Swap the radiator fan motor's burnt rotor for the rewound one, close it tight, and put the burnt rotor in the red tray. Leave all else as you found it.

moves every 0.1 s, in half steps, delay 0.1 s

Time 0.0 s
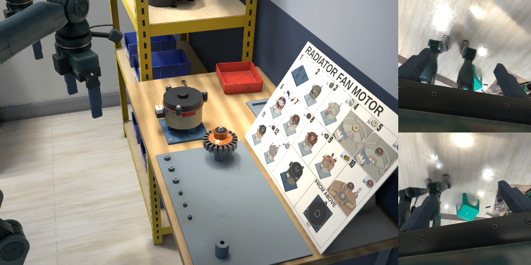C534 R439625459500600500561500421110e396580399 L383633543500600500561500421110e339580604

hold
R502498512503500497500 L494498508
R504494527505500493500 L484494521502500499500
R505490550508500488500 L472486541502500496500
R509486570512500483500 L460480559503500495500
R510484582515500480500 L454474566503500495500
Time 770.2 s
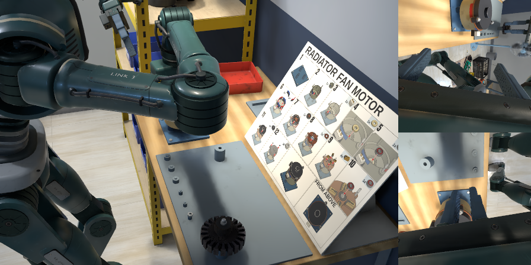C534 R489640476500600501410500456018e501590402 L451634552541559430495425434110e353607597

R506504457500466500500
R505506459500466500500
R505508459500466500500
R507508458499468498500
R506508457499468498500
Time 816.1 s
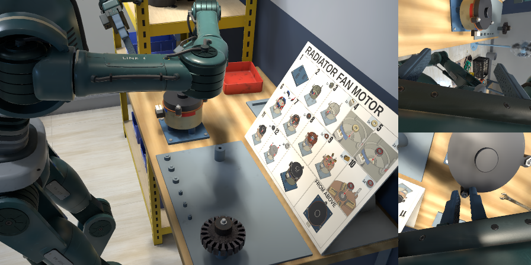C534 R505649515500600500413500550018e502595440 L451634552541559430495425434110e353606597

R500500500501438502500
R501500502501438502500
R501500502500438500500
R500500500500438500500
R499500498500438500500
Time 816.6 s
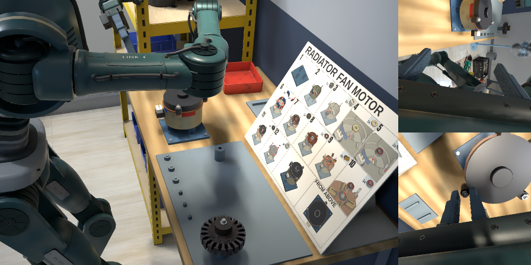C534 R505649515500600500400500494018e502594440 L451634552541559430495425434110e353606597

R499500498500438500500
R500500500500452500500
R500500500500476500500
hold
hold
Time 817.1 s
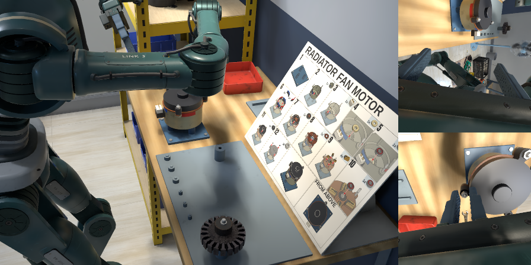C534 R505649515499600500410500456018e502593439 L451634552541559430495425434110e353606597

hold
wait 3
R500500500500500500495
hold
R500500500500500500496
hold
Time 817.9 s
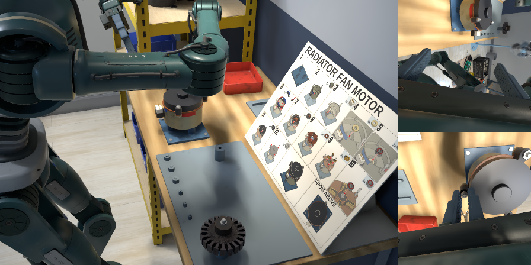C534 R505649515500600500410500456010e502593439 L451634552541559430495425434110e353606597

R500500500500500500497
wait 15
R500500500500518500500
R500500500500550500500
R500500500500572500500
R500500500500580500500
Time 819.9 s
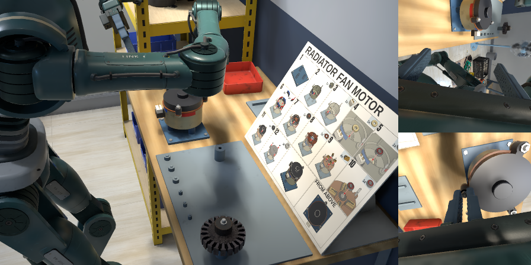C534 R505649515500600500404500472010e502594439 L451634552541559430495425434110e353606597

R500500500500580500500
R500500500500580500500
R500500500500580500500
R500500500500580500500
R500500500500580500500
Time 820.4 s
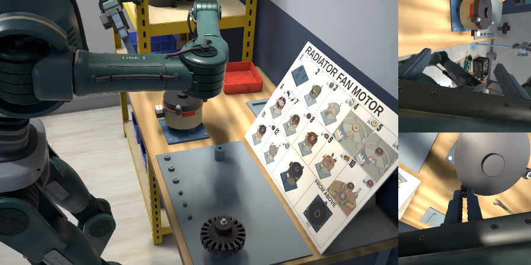C534 R505649515500600500411500545010e502595439 L451634552541559430495425434110e353606597

R500500500500580500500
R500500500500580500500
R500500500500580500500
R500500500500580500500
R500500500500580500500
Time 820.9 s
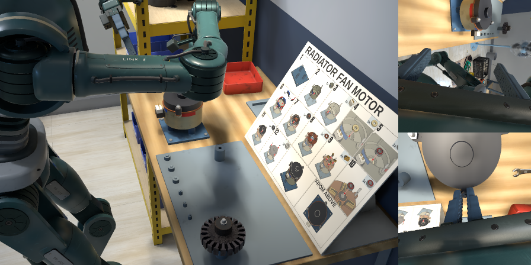C534 R505649515500600501465499594010e502596439 L451634552541559430495425434110e353606597

R500500500500580500500
R500500500500580500500
R500500500500582500500
R500500500500580500500
R500500500500580500500
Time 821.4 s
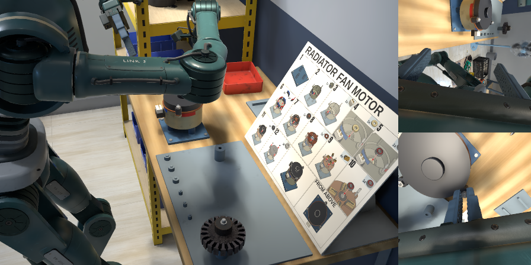C534 R505649515500600500538499593010e502597439 L451634552541559430495425434110e353606597

R500500500500580500500
R500500500500580500500
R500500500501562502500
R500500500501532502500
hold
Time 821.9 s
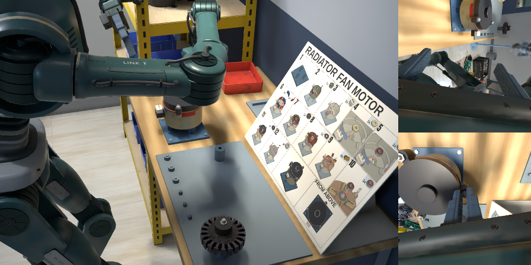C534 R505649515500600500588499547010e502599440 L451634552541559430495425434110e353606597

hold
R500500500500500500507
hold
hold
hold
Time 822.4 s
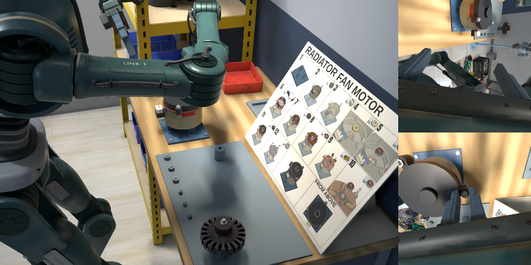C534 R505649515500600501590500543017e502599440 L451634552541559430495425434110e353606597

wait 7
R500500500500486500500
R500500500500462500500
R500500500500444500500
R500500500500438500500
R500500500500438500500
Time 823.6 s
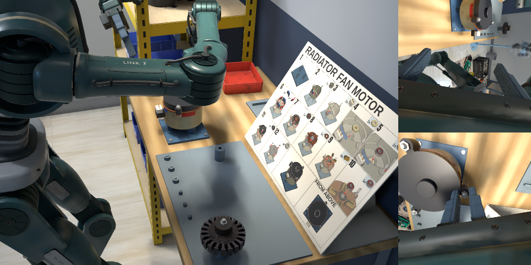C534 R505649515500600501573500568017e502598439 L451634552541559430495425434110e353606597

R500500500500438500500
R500500500500438500500
R500500500500436500500
R502500499500436500500
R500500500500438500500
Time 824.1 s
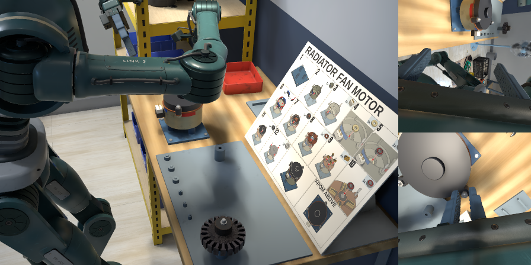C534 R505649515500600500524500597017e502597440 L451634552541559430495425434110e353606597

R500500500500438500500
R498500501500438500500
R500500500500438500500
R500500500500438500500
R500500500500438500500
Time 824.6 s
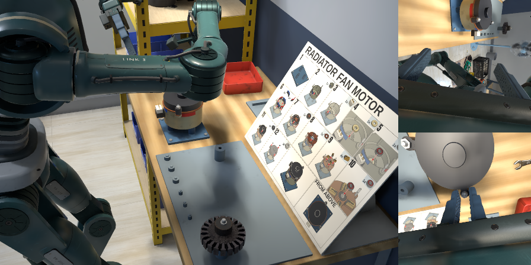C534 R505649515500600500466500594017e502596440 L451634552541559430495425434110e353606597

R500500500500438500500
R500500500500438500500
R500500500500438500500
R500498500500438500500
R500498500500438500500
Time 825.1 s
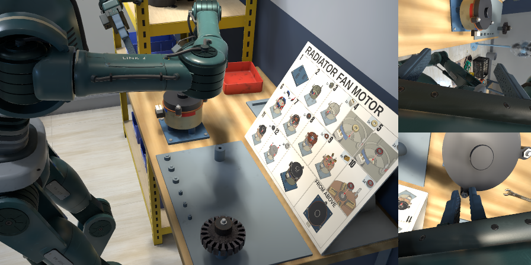C534 R505649515500600500420500560017e502595440 L451634552541559430495425434110e353606597

R500500500501438502500
R500502500501438502500
R500500500500438500500
R500500500500438500500
R500500500500438500500
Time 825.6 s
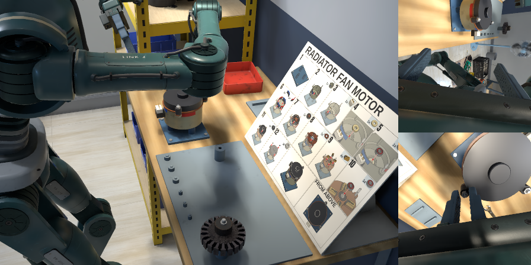C534 R505649515499600500400499506017e502594440 L451634552541559430495425434110e353606597

R500500500500438500500
R500500500500438500500
R500500500500452500500
R500500500500478500500
hold
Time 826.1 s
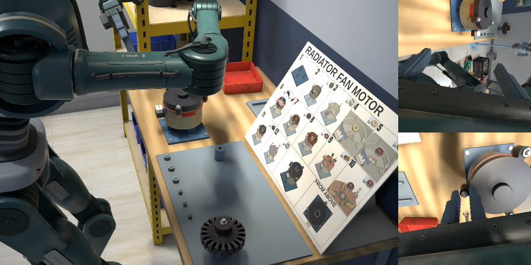C534 R505649515500600499409499458017e502593440 L451634552541559430495425434110e353606597

hold
R502500499500500500500
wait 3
R500500500500500500495
hold
R500500500500500500497
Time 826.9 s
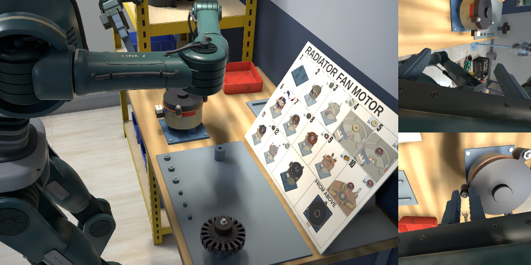C534 R505649514500600499410499457012e502593440 L451634552541559430495425434110e353606597

hold
R500500500500500500497
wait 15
R500500500500518500500
R500500500500550500500
R500500500500572500500
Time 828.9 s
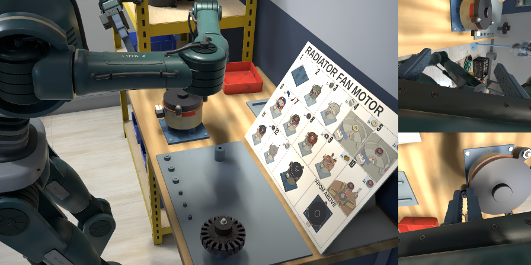C534 R505649514499600499408499461010e502593440 L451634552541559430495425434110e353606597

R500500500500580500500
R500500500500580500500
R500500500500580500500
R500500500500580500500
R500500500500580500500
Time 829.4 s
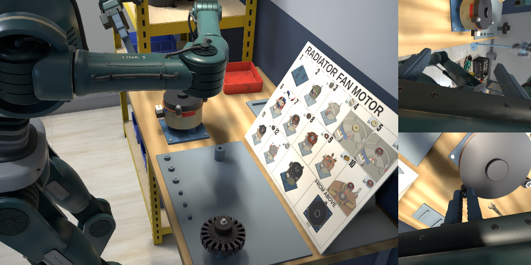C534 R505649515499600500405499531010e502594439 L451634552541559430495425434110e353606597

R500500500500580500500
R500500500500580500500
R500500500500580500500
R500500500500580500500
R500500500500580500500
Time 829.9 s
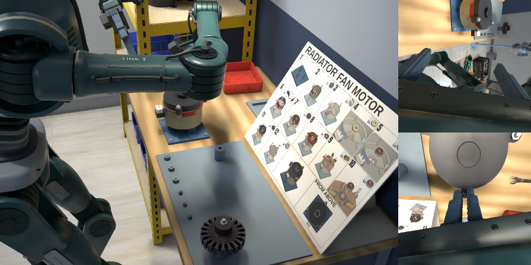C534 R505649515499600501452499588010e502595439 L451634552541559430495425434110e353606597

R500500500500580500500
R500500500500580500500
R500500500498580501500
R500500500498580501500
R500500500500582500500
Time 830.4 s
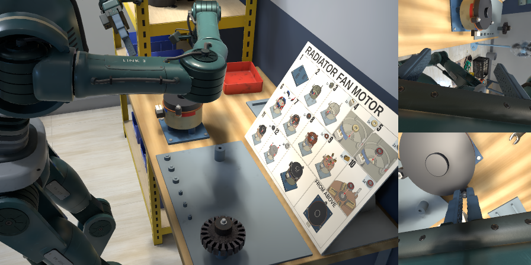C534 R505649515500600501523499597010e502597439 L451634552541559430495425434110e353606597

R500500500500580500500
R500500500500580500500
R500500500500580500500
R500500500500562500500
R499500498498530501500
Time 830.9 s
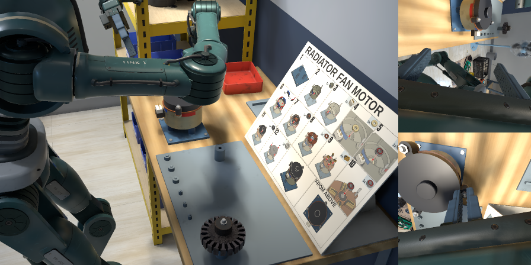C534 R505649515500600501584499555010e502598439 L451634552541559430495425434110e353606597

hold
hold
R500500500500500500507
hold
hold
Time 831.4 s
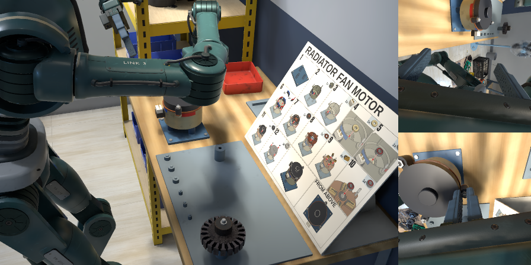C534 R505649515500600501590500543014e502598440 L451634552541559430495425434110e353606597

hold
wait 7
R500500500500486500500
R500500500500462500500
R500500500500444500500
R502500499500438500500
